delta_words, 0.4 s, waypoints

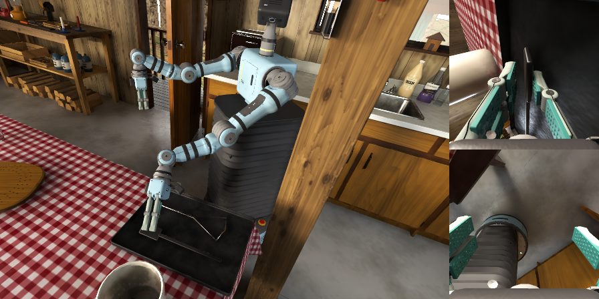R -364 532 1108, 0 100 0, -35 0 94, 120. L -173 664 485, -7 57 -82, 17 82 55, 21. Camera 698, 6 57 82, 99 -10 0

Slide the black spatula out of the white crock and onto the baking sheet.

L right 1 up 10 away 15 tipaway 0
